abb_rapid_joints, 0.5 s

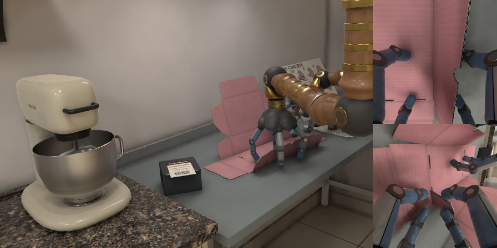R joints -76 -27 69 92 77 -73 -39, 512 -197 910, 13 77 -63, 79 30 54, 43, tips 0 -32 179, 31 0 178, -2 31 178, -32 0 179. L joints -5 -6 -25 105 -2 -102 69, 422 16 882, -3 0 -100, -78 -62 2, 130, tips 0 75 179, 75 0 179, 1 -75 179, -74 0 179. Torso joints 606. Base. Camera -216 995 1351, 73 -63 -27, -67 -74 -8
T_ROB_R: MoveAbsJ [-75.6,-27.3,68.5,92.4,77.1,-72.9,-39.4], vmax, fine, tool0;
T_ROB_R: g_MoveTo 43.0;
T_ROB_R: Set_thumb [0.0,-31.9,178.6];
T_ROB_R: Set_index [31.0,-0.1,178.3];
T_ROB_R: Set_middle [-1.5,30.7,178.3];
T_ROB_R: Set_ring [-31.7,-0.1,179.2];
T_ROB_L: MoveAbsJ [-5.3,-5.5,-25.0,104.9,-1.6,-101.5,68.7], vmax, fine, tool0;
T_ROB_L: g_MoveTo 130.4;
T_ROB_L: Set_thumb [0.0,74.8,179.1];
T_ROB_L: Set_index [75.2,-0.4,178.5];
T_ROB_L: Set_middle [0.7,-75.2,178.6];
T_ROB_L: Set_ring [-74.0,0.0,179.3];
Set_torso [605.8];
Set_base [0.0,0.0,0.0];

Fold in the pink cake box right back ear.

T_ROB_R: MoveAbsJ [-65.3,-26.6,55.1,98.7,71.0,-60.1,-43.4], vmax, fine, tool0;
T_ROB_R: g_MoveTo 44.1;
T_ROB_R: Set_thumb [0.0,-32.0,178.6];
T_ROB_R: Set_index [31.3,-0.1,178.5];
T_ROB_R: Set_middle [2.7,32.1,179.0];
T_ROB_R: Set_ring [-31.5,0.0,179.2];
T_ROB_L: MoveAbsJ [-5.2,-4.4,-25.1,102.8,-0.2,-102.3,68.6], vmax, fine, tool0;
T_ROB_L: g_MoveTo 134.0;
T_ROB_L: Set_thumb [0.0,74.3,179.1];
T_ROB_L: Set_index [79.2,-3.4,180.5];
T_ROB_L: Set_middle [4.9,-78.3,179.5];
T_ROB_L: Set_ring [-74.2,0.2,179.4];
